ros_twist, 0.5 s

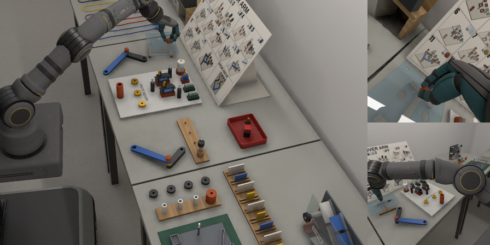R 585 352 47, 0 0 -100, 100 3 0, 7, tips 13 28 104, 17 46 105, 3 48 105. Camera 353 -1159 1134, 14 69 -71, 99 -16 4

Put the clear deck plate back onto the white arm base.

twist: {linear: {x: 0.000, y: 0.000, z: 0.005}, angular: {x: 0.00, y: 0.00, z: 0.00}}
gripper: {position: 0.000}
thumb: {thumb_x: 0.000, thumb_y: 0.011, thumb_z: -0.007}
index: {index_x: 0.000, index_y: -0.006, index_z: -0.002}
middle: {middle_x: 0.001, middle_y: -0.004, middle_z: -0.003}
